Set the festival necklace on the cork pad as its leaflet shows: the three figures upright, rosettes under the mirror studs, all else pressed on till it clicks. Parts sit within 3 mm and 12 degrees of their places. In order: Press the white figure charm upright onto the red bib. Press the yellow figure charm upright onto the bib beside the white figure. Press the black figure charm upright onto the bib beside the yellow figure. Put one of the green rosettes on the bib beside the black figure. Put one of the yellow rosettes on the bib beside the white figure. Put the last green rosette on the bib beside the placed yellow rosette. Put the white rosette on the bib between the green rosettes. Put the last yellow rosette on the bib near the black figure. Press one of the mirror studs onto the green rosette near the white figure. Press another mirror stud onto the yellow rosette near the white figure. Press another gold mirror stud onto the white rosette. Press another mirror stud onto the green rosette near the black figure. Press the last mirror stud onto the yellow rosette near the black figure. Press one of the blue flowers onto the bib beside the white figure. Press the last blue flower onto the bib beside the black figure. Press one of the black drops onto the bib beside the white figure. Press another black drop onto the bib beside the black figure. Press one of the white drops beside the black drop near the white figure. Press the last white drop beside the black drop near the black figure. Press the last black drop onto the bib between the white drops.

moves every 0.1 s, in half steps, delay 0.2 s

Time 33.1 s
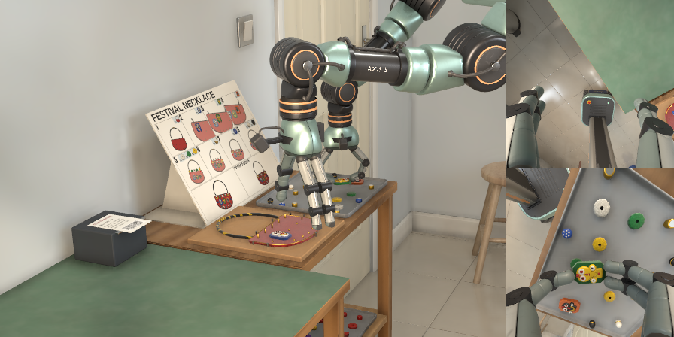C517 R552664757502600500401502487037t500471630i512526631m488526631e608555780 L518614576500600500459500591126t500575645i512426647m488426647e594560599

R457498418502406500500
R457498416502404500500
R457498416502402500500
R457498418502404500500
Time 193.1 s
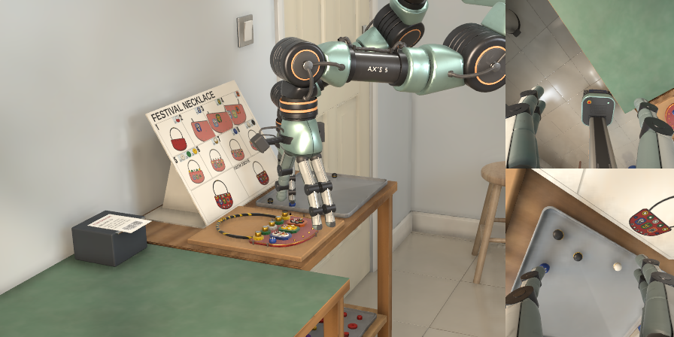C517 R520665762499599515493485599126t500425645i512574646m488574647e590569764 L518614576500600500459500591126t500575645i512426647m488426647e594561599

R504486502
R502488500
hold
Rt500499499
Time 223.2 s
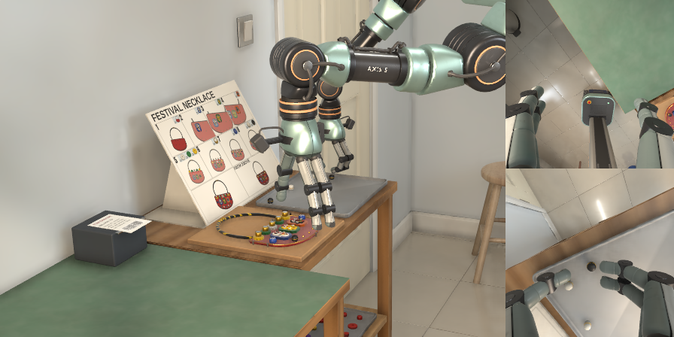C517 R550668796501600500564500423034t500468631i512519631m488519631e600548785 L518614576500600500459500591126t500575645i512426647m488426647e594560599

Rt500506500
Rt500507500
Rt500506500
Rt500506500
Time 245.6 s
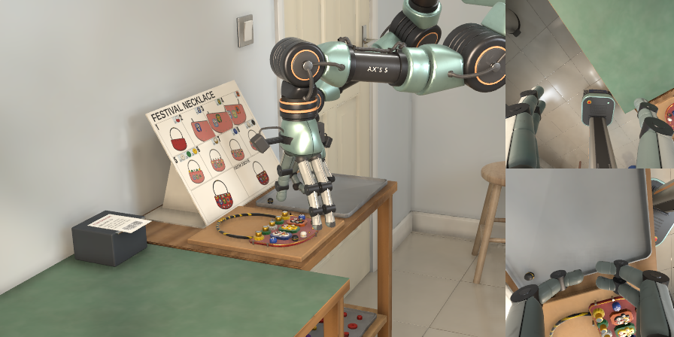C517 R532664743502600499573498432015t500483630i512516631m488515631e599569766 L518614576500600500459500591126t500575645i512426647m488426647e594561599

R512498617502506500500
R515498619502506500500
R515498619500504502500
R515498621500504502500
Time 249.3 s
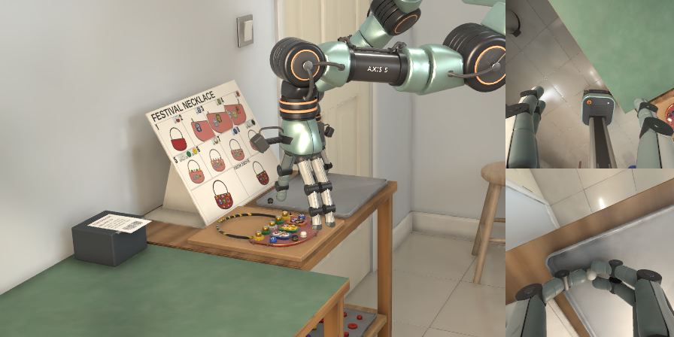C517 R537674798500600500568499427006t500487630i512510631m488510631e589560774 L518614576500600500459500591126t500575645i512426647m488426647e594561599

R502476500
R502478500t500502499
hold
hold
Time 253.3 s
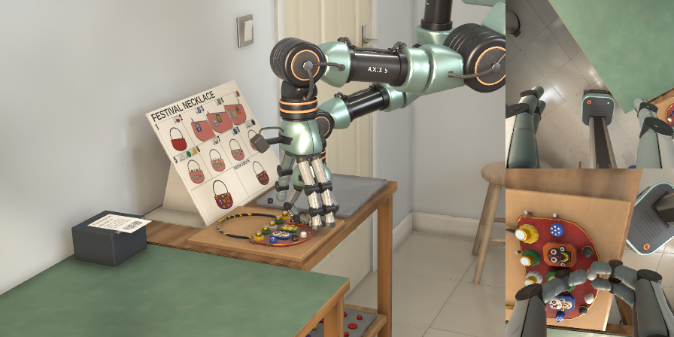C517 R529668695497600501594503467004t500488630i512510631m488510631e602586724 L518614576500600500459500591126t500575645i512426647m488426647e594561599

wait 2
R502500502
R504502502
R504506502
R502508500
hold
R502500500
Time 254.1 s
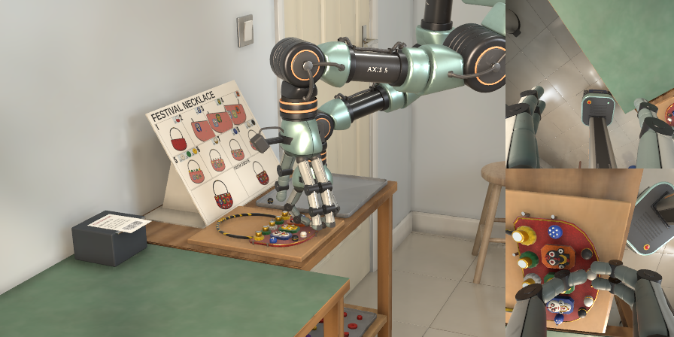C517 R530669696497600501594503467004t500488630i512510631m488510631e602586724 L518614576500600500459500591126t500575645i512426647m488426647e594561599

hold
R502498500
Ri500499500
Rt500501500m500499500
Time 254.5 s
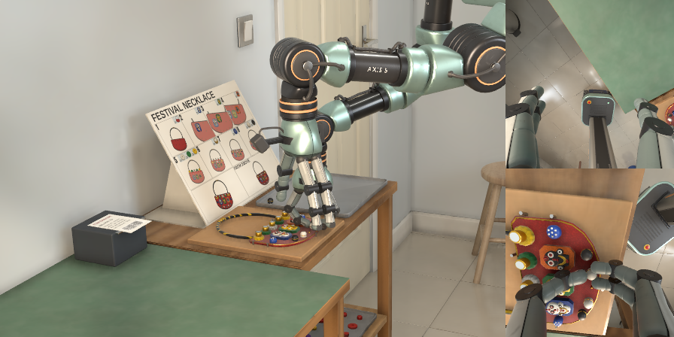C517 R530670695497600501594503467004t500488630i512510631m488510631e602586724 L518614576500600500459500591126t500575645i512426647m488426647e594561599

Rt500499500i500501500m500501500
Rt500498500i500502500m500502500
Rt500496500i500504500m500504500
hold
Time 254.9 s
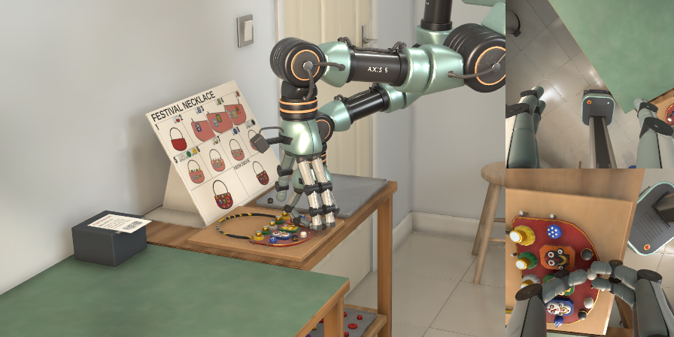C517 R530670695497600501594503467006t500487630i512510631m488510631e601586724 L518614576500600500459500591126t500575645i512426647m488426647e594561599

Rt500499500
hold
R502496500
R502486500
R504476500500500498500
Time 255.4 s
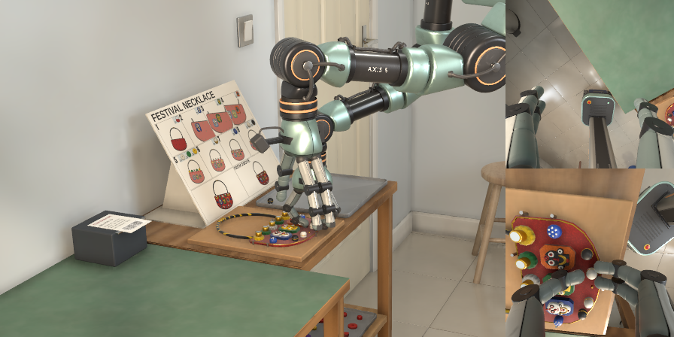C517 R530670695497600501594503467012t500485630i512514631m488514631e601586724 L518614576500600500459500591126t500575645i512426647m488426647e594561599

R516478497498500492500
R526492493495500488500
R522504495495500490500
R510510497
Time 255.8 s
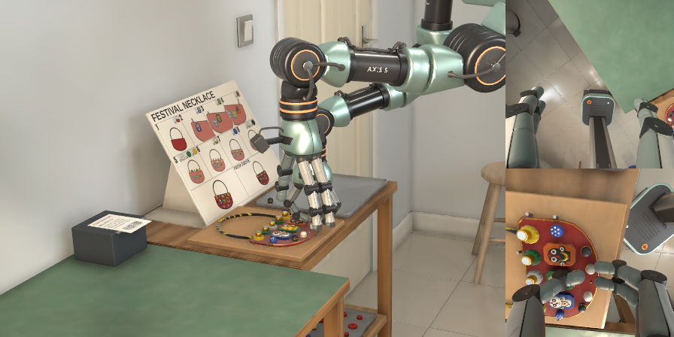C517 R531667695499600501594501467011t500485630i512514631m488514631e602586724 L518614576500600500459500591126t500575645i512426647m488426647e594561599

R502508500
hold
Rt500499501
hold
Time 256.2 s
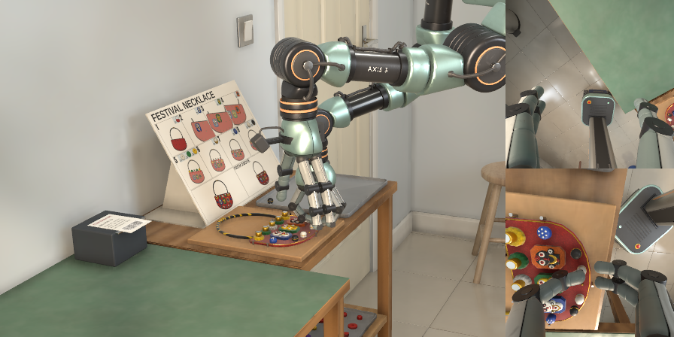C517 R533668694503600499594497467011t500486629i512514631m488514631e602586725 L518614576500600500459500591126t500575645i512426647m488426647e594561599

R502500500t500495501i500504499m500504499
R502490500t500485502i500512500m500512500
R502476500t500474503i500520503m500520503
R502466500t500476509i500526515m500525515
R502464502t500476514i500524514m500524514
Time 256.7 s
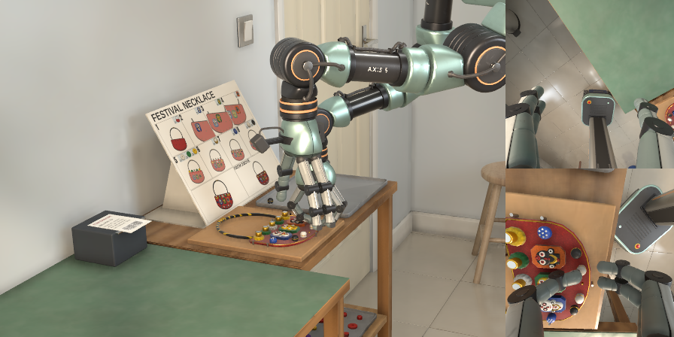C517 R533667694503600499594496467025t500477630i512520631m488520631e602586725 L518614576500600500459500591126t500575645i512426647m488426647e594561599

R501470512500502498500t500477513i500528511m500528511
R496476528500506498500t500475507i500523504m500523504
R487486553500510496500t500479503i500523502m500523502
R482494575498514494500t500486501
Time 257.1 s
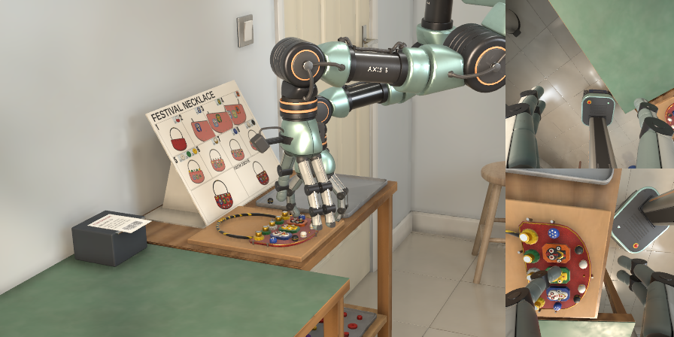C517 R533660696504600499594496466089t500446645i512552647m488552646e603586727 L518614576500600500459500591126t500575645i512426647m488426647e594561599

R477498595496518494500t500491500i500511499m500511500
R476498605496522492500t500495499i500505499
R476498605496522492500
R476498605496520494500
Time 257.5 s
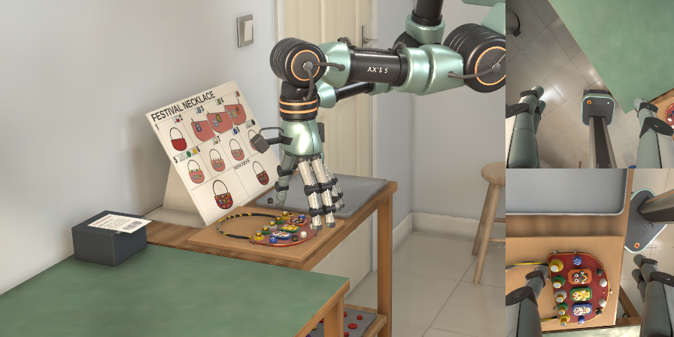C517 R529659712507600496589492456126t500427646i512572647m488573647e597582741 L518614576500600500459500591126t500575645i512426647m488426647e594561599

R477500597496518494500t500499500
R481504585498518494500
R486504565498514496500
R492504540498508498500
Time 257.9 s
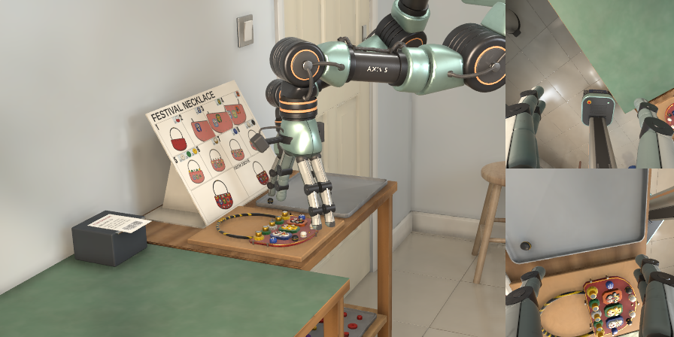C517 R523660733512599492581486444126t500425645i512574647m488574647e590574756 L518614576500600500459500591126t500575645i512426647m488426647e594561599

R497502520
R500500506
hold
hold
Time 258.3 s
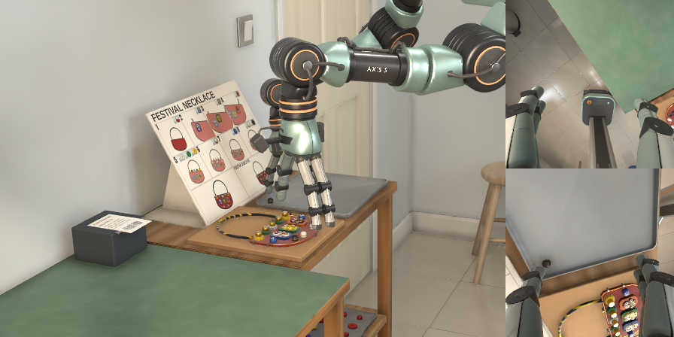C517 R521661741513599490578484440126t500425645i512574647m488574647e586571760 L518614576500600500459500591126t500575645i512426647m488426647e594561599

hold
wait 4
R504506500
R506516500
R504518500
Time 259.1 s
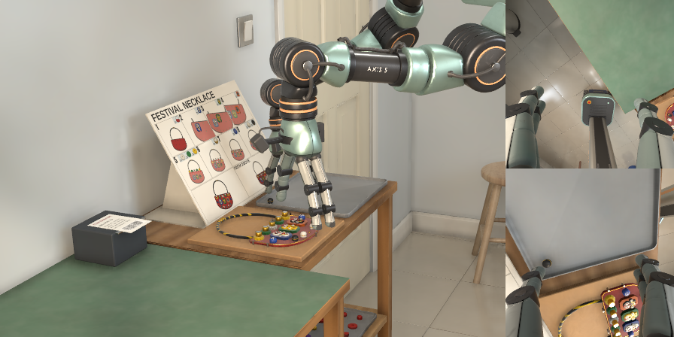C517 R521661741513599490578484440126t500425645i512574647m488574647e586571760 L518614576500600500459500591126t500575645i512426647m488426647e594561599

R502512500
R502504498
hold
R508500496
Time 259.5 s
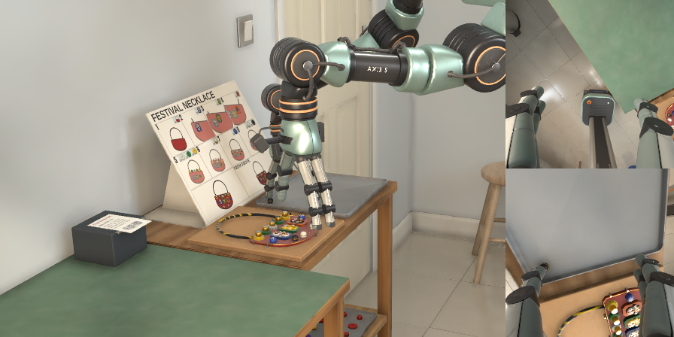C517 R522664741513599490578484440126t500425645i512574647m488574647e585572758 L518614576500600500459500591126t500575645i512426647m488426647e594561599

R512500493
R519500489
R523498487t500502501
R523498487
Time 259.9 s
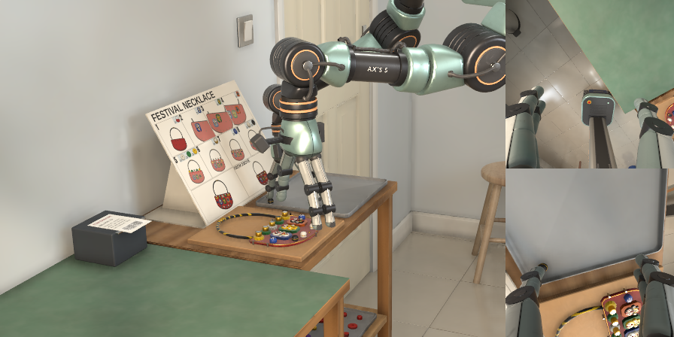C517 R523665740512599491578485440126t500423645i512574647m488574647e586572758 L518614576500600500459500591126t500575645i512426647m488426647e594561599

R517500489
R512500493t500502501
R506498498
R504492500t500503501
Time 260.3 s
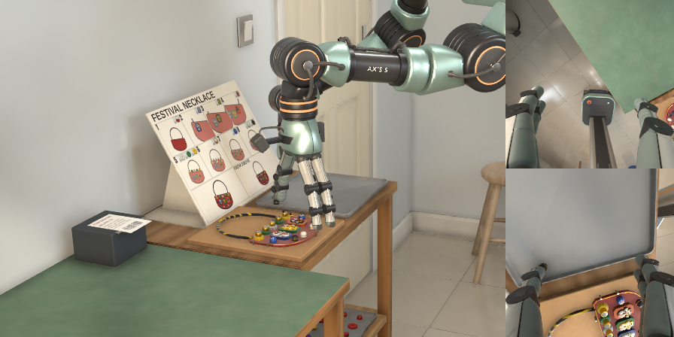C517 R526664738512599491578485440126t500424645i512574647m488574647e589573759 L518614576500600500459500591126t500575645i512426647m488426647e594561599

R504488500
R502488498
Rt500499500
R502496500
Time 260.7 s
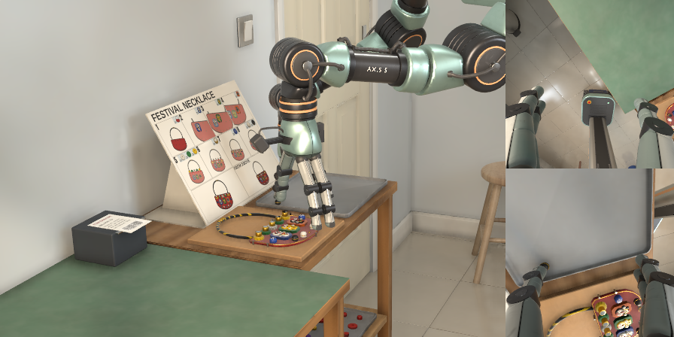C517 R526663738513599490578484440126t500426646i512574647m488574647e590572760 L518614576500600500459500591126t500575645i512426647m488426647e594561599

hold
Rt500504500i500496500m500496500
R496498502502498502500t500512500i500488500m500488500
R490498509502496504500i500488500
R481498515504492506500t500509499i500489499m500490499
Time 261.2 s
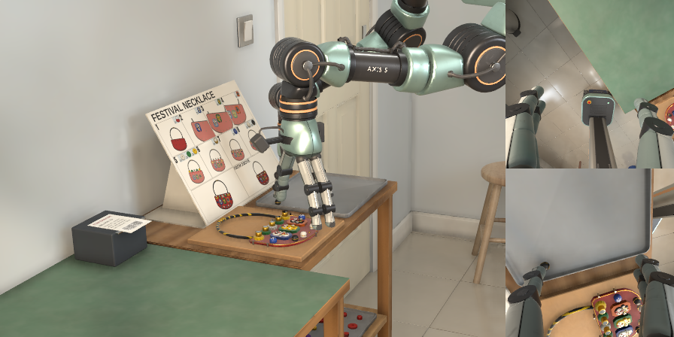C517 R526663738513599490578484440126t500426646i512573647m488573647e590572760 L518614576500600500459500591126t500575645i512426647m488426647e594561599

R471500524506490508500t500507499i500489499m500491499
R465502528507488510500t500506500i500489500m500490500
R462502530507486512500t500506500i500487500m500489500
R463506528507486512500t500506500i500487497m500488500
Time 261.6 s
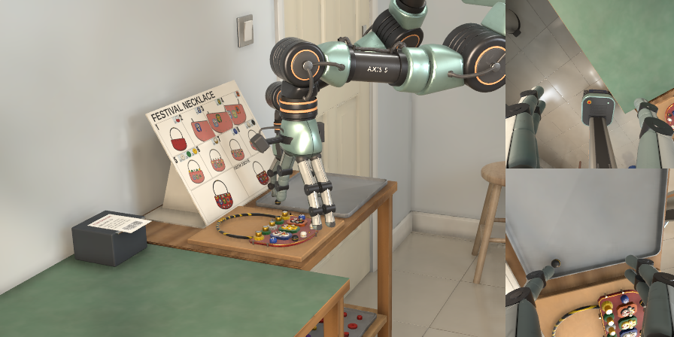C517 R521663742509599494582489444099t500440646i512556646m488557647e587572759 L518614576500600500459500591126t500575645i512426647m488426647e594561599

R467514526507486510500t500507500i500488493m500489497
R477516519504490508500t500508500i500487486m500489491
R487514511502494506500t500509499i500488487m500487485
R496506504502498504500t500509496i500489491m500489487
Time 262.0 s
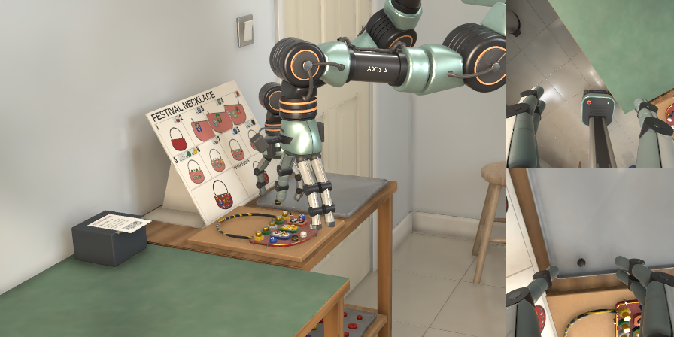C517 R514665747503600499587497451080t500446646i512542644m488545646e584572757 L518614576500600500459500591126t500575645i512426647m488426647e594561599

Rt500509492i500490496m500489492
Rt500509489i500490499m500490497
Rt500512487i500488500m500490499
R502498500t500511491i500495500m500488500
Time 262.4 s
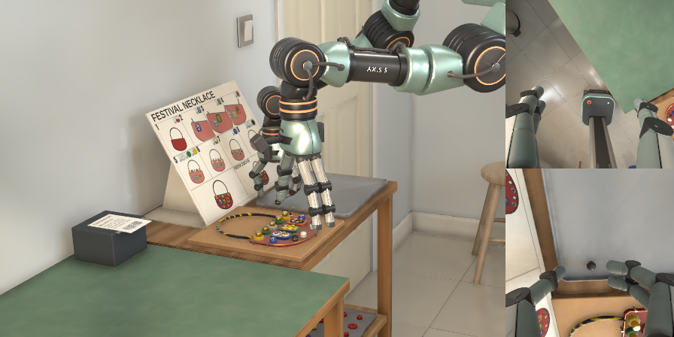C517 R512668749500600500589500454054t500458642i512528631m488530632e582572756 L518614576500600500459500591126t500575645i512426647m488426647e594561599

Rt500508495i500495500m500495500
Rt500506499i500497500m500495500
Rt500505500m500497500
Rt500508500i500498500
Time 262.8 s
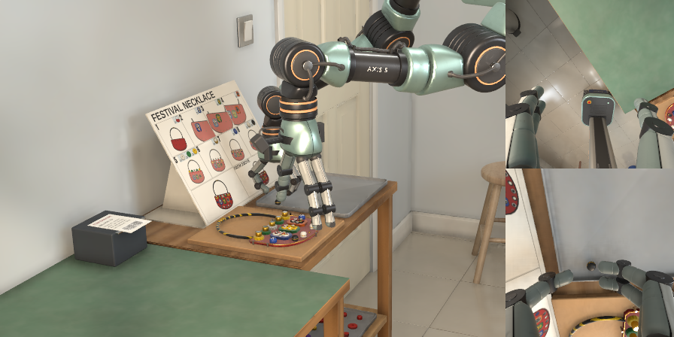C517 R512668749500600500589500453030t500471630i512518631m488518631e582572756 L518614576500600500459500591126t500575645i512426647m488426647e594561599

hold
Rt500506500
Rt500505500
Rt500500499m500499499
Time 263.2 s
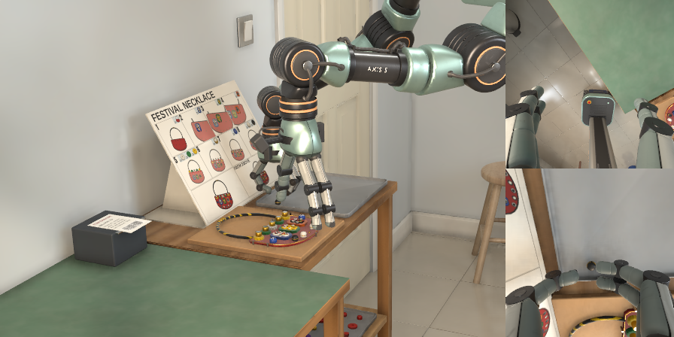C517 R512668749500600500589500453020t500478630i512516631m488516631e582572756 L518614576500600500459500591126t500575645i512426647m488426647e594561599

R502504500t500502500
R502514500t500501499i500499499
R502522498i500498499m500499499
R502522498t500501500i500499500m500500501
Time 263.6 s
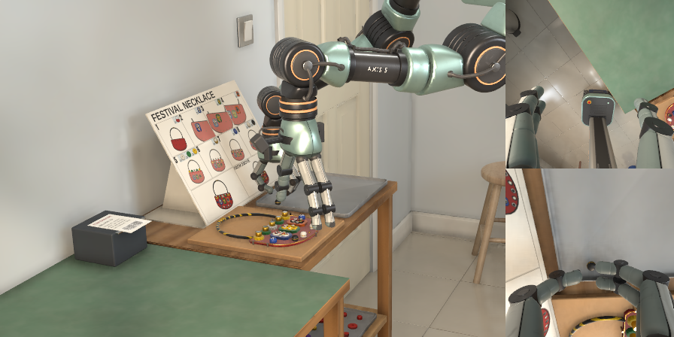C517 R512668749500600500588500453017t500481629i512515631m488515630e582573756 L518614576500600500459500591126t500575645i512426647m488426647e594561599

R504518500i500500501
R502512500m500501501
Ri500501500
R502500500
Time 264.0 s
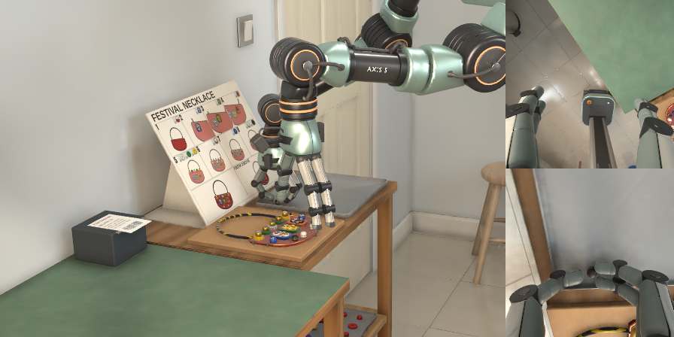C517 R512673749501600500589500453014t500483629i512514630m488515631e580574752 L518614576500600500459500591126t500575645i512426647m488426647e594561599

hold
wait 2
Rt500505500i500495500m500495500
hold
Rt500505500i500495500m500495500
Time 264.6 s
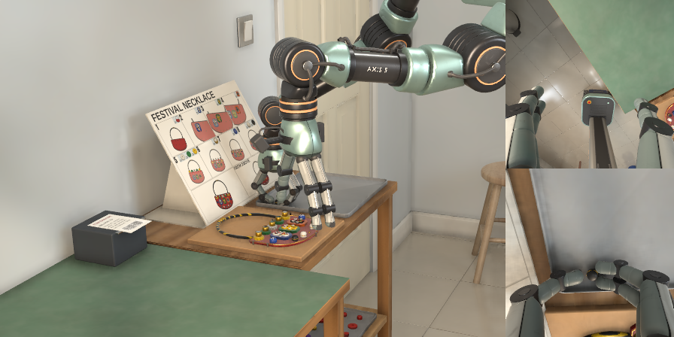C517 R512674749500600500589500453014t500484629i512515631m488515631e580574751 L518614576500600500459500591126t500575645i512426647m488426647e594561599

Rt500504500i500495500m500494500
Rt500498500i500498500m500497500
Rt500500499i500499499m500498499
R504496500
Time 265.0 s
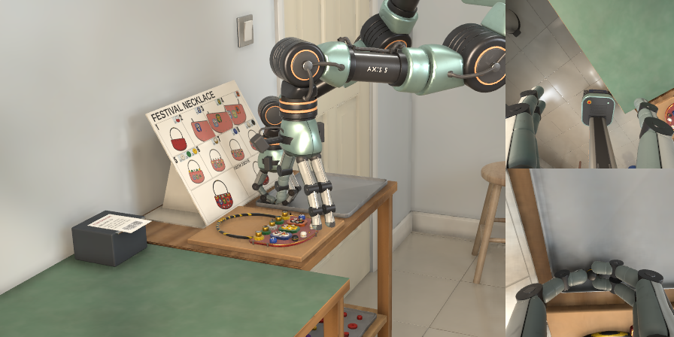C517 R512674749500600500589500453005t500488630i512510631m488510631e580574751 L518614576500600500459500591126t500575645i512426647m488426647e594561599

R504492500t500503498i500499499m500498498
R502484500t500503499
R502476498m500499499
R504476498
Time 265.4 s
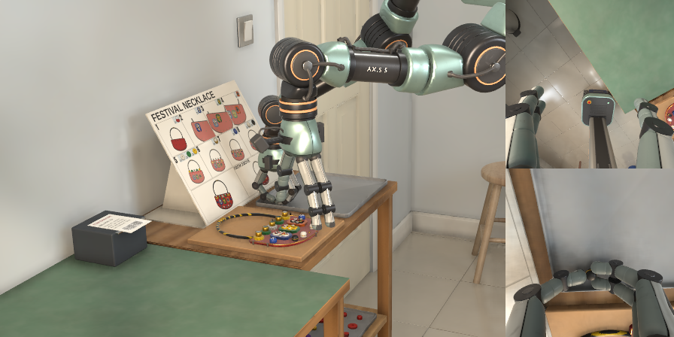C517 R512673749500600500589500453005t500487629i512510630m488509631e580574752 L518614576500600500459500591126t500575645i512426647m488426647e594561599

hold
hold
hold
hold
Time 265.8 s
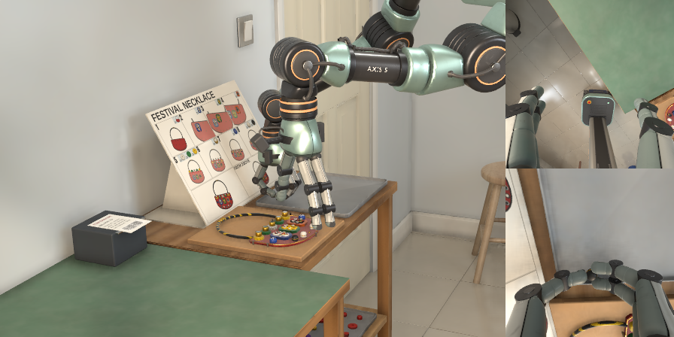C517 R512670749500600500588500453005t500488629i512510630m488510631e582573754 L518614576500600500459500591126t500575645i512426647m488426647e594561599

R502486500
R502474498
R505468486
R510472469500500502500
R519482445
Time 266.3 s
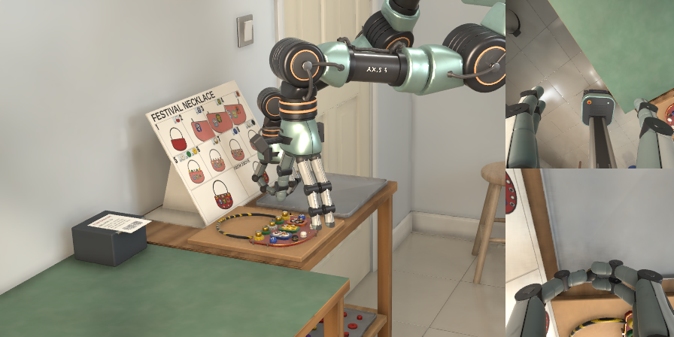C517 R512668749500600500589500453005t500488629i512510630m488510631e582572756 L518614576500600500459500591126t500575645i512426647m488426647e594561599

R524492421502500504500
R529498400502500504500
R530498392502500506500
R532498386502500506500
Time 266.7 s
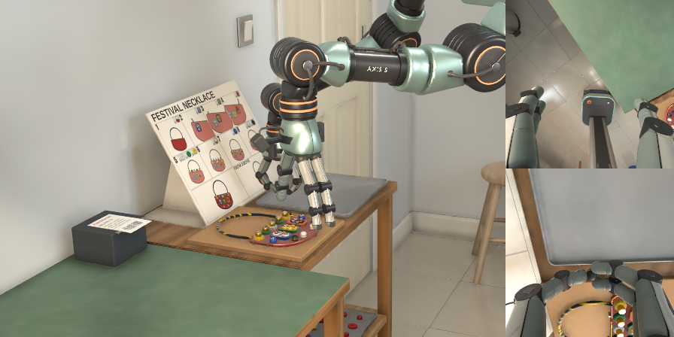C517 R515664739499600501589501453005t500488629i512510630m488510631e587575754 L518614576500600500459500591126t500575645i512426647m488426647e594561599

R532498390504500504500
R532498390502498504500
R532498388502498506500
R530498396502500506500
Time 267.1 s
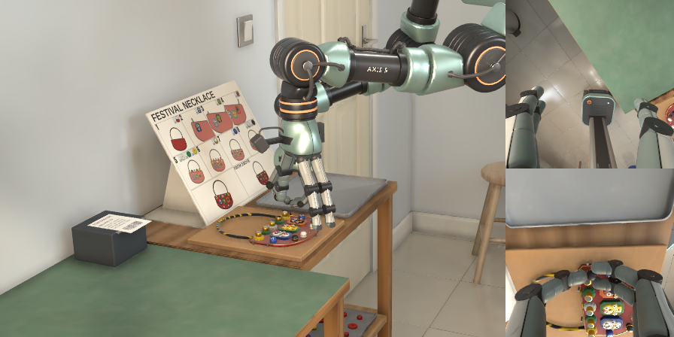C517 R520664716495600503588506454005t500488629i512510630m488510631e595582741 L518614576500600500459500591126t500575645i512426647m488426647e594561599

R525500408
R518500435502500502500
R512502461
R507504482500500502500
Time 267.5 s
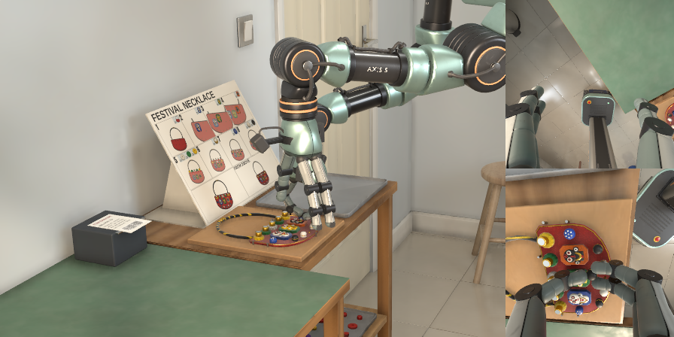C517 R526664695492600504588509454005t500488629i512510630m488510631e602586723 L518614576500600500459500591126t500575645i512426647m488426647e594561599

R504506492
R504510498
R504514500
R502512500
